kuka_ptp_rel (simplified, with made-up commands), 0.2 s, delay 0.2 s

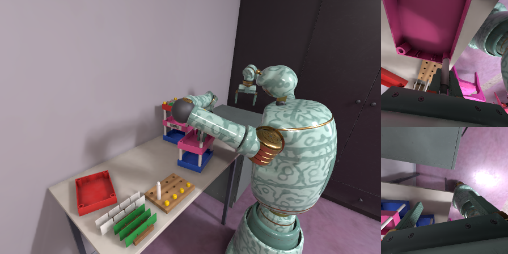R joints 146 77 -105 116 -124 141 -124, 398 -384 302, 0 0 -100, -94 -34 0, 110. L joints 123 24 -100 112 -115 123 -39, 427 123 212, -4 29 -96, -99 -16 0, 17. Torso joints 227. Base. Camera -13 863 679, 52 -75 -42, -81 -58 4

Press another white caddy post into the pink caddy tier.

R: PTP_REL {A1 -0.03, A2 -0.01, A3 -0.03, A4 -0.12, A5 -0.02, A6 -0.04, A7 -0.09}
L: PTP_REL {A1 -0.34, A2 -0.26, A3 -0.08, A4 -0.11, A5 -0.15, A6 -0.22, A7 0.29}
L: GRIP(0.0)
